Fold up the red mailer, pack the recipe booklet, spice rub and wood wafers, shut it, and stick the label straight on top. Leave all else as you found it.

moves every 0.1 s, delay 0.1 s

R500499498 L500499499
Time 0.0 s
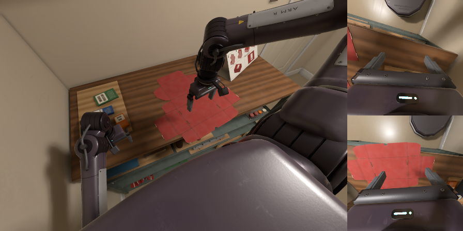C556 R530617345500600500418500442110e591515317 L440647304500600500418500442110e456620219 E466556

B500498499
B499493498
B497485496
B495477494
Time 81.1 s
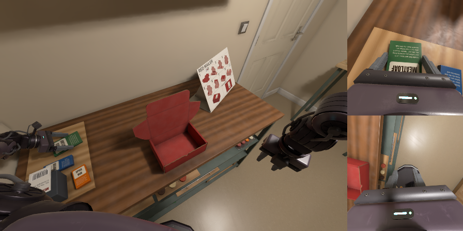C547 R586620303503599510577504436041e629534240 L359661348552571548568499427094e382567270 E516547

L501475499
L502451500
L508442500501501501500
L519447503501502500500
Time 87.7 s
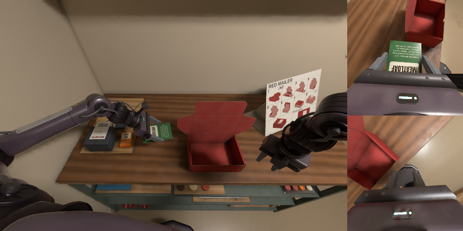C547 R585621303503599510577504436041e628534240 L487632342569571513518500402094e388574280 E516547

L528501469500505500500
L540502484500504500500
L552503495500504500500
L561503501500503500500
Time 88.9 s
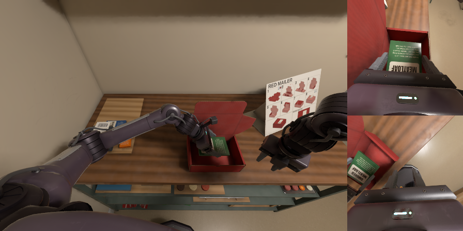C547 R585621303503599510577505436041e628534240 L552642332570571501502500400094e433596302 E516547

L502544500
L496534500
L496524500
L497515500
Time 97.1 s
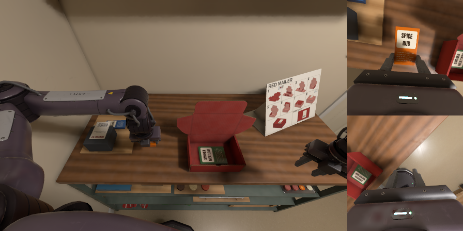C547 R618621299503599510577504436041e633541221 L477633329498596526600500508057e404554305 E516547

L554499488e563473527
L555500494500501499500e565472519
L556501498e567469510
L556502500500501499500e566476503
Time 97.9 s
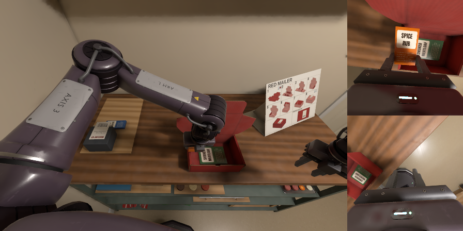C547 R618621299502599510577505436041e632541221 L527635327498597525600501505057e459536319 E516547

L556501499501501499500e553504482
L552507498
L546520499501501499500
L536534499
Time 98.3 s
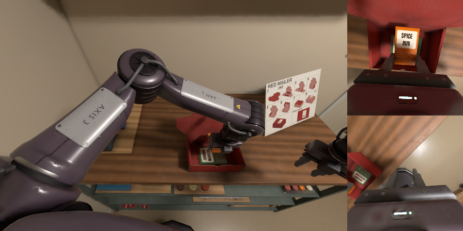C547 R617621299502599510577505436041e632541221 L551638327498597526600501503057e483538311 E516547

L519542500e524539487
L504541500e509541494
L497533500e502535497
L495523500e501525497
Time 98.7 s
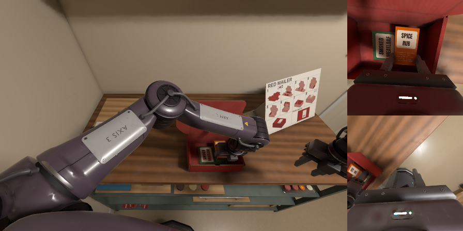C547 R617621299502599510577505436041e632540221 L559655328499597526600500502057e493553306 E516547

L496514499e502517497
L498508499
hold
hold
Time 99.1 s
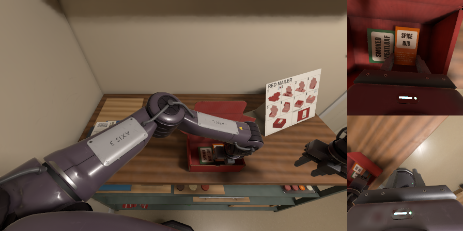C547 R617621299502599510577505436041e632540221 L559661328499597526600500503057e493561305 E516547

L498499499
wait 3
L498499499
L497499499
hold
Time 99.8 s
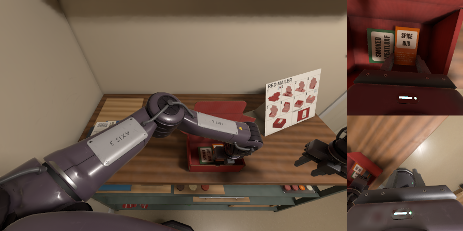C547 R617621299502599510577505436041e632540222 L559661328499597526600500502057e493561305 E516547

hold
L499499499500500500510
hold
hold
hold
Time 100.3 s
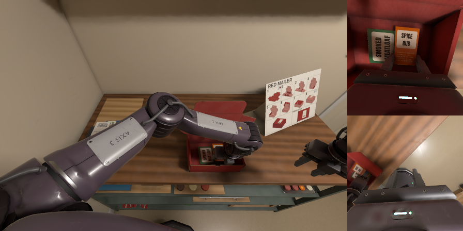C547 R617621299502599510577505436041e632540221 L559661328499597526600500503057e493561305 E516547

hold
hold
hold
L498484499
L498460499500500500508
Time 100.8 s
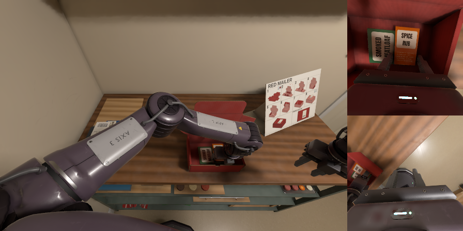C547 R617621299502599510577505436041e632540221 L559661328499597526600500502067e493561305 E516547

L492446500500499500500
L481446500499496499510
L467459500498491498500e471465516
L455477501498488497500e465463515
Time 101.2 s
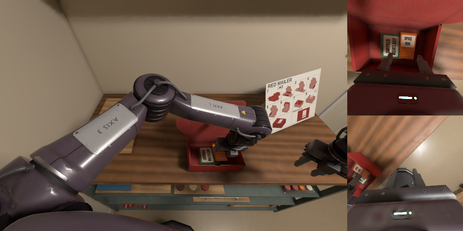C547 R617621299502599510577505436041e632540222 L555641328499597526600499505067e486549311 E516547

L445491501497486497500e456476516
L439496501496484497500e448489516
L438497501497483497500e445495513
L439497500497483497500e442498509
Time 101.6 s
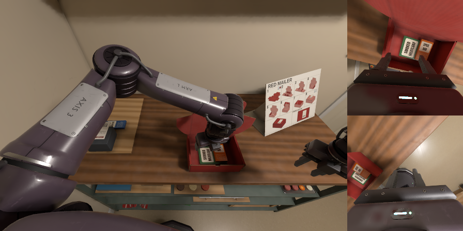C547 R617621299502599510577505436041e632540222 L533634328499598522596495526077e466538318 E516547

L439497499497484497500e442499504
L440496499497484497500
L442496501497484497500
L445498505497484498500
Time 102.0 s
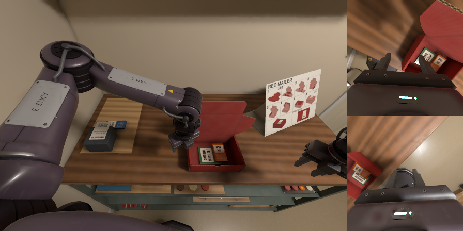C547 R618621299502599510577505436041e633541221 L507633327500598518587491549077e439537319 E516547

L448500512497483498500
L451501520497483498500e457503484
L453502529497483498500e465503484
L454502535497482498500e471504485
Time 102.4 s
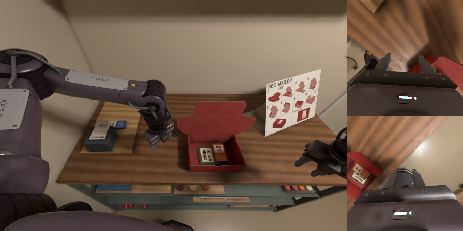C547 R618621299502599510577505436041e633541221 L484633333500599514571490570077e417539312 E516547

R499499499 L454502538497481498500
L454502538497482498500
L453502537497482499500
L452501536497481499500
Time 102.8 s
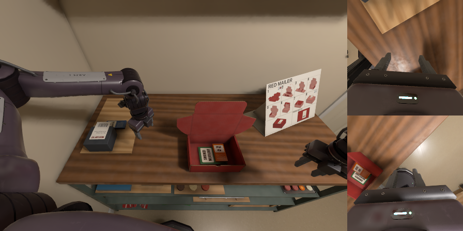C547 R618621299502599510577505436041e633541221 L464634349500600509548492587077e405541305 E516547

L451501534497481499500e497502498
L452501533498481500500e503499502
L455503532498482500500
L459508529498484500500
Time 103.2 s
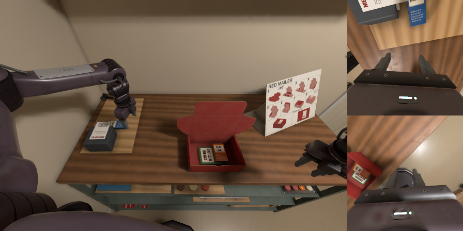C547 R618621299503599510577504436041e633541221 L442635364500600504520497598077e403542303 E516547

L465521524498487500500
L471537520499489500500
L480535512500492500500
L492516504
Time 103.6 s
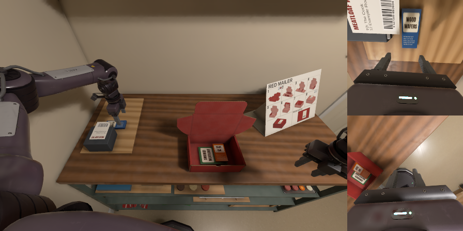C547 R618621299503599510577504436041e633541221 L426645375500600500499500600077e409547308 E516547

hold
L501498498
hold
L500507500
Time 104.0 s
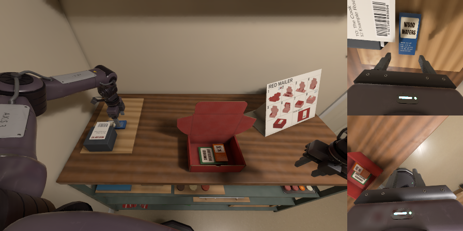C547 R618621299503599510577504436041e633541221 L424649376500600500496500600077e410550309 E516547

L499518502500499500500
L498525502499498500500
L498525502
L499520500
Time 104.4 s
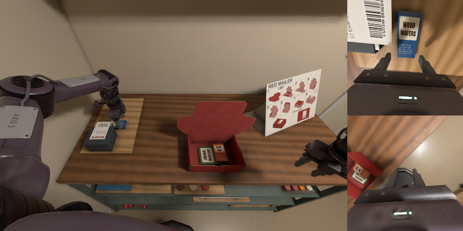C547 R618621299503599510577504436041e633541221 L424656377500600500495500600077e413554311 E516547

L500512499501499500500
L500505498
hold
hold
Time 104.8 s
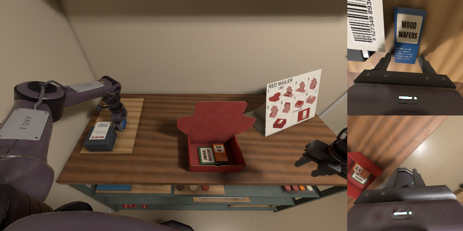C547 R618621299503599510577504436041e633541221 L424662378500600500494500600077e415558311 E516547

L500500499500500500469
hold
hold
hold
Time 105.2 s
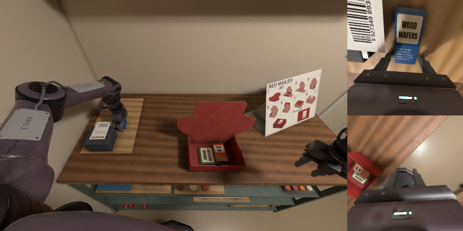C547 R618621299503599510577504436041e633541221 L423663378500600500494500600077e416558312 E516547

hold
hold
hold
hold
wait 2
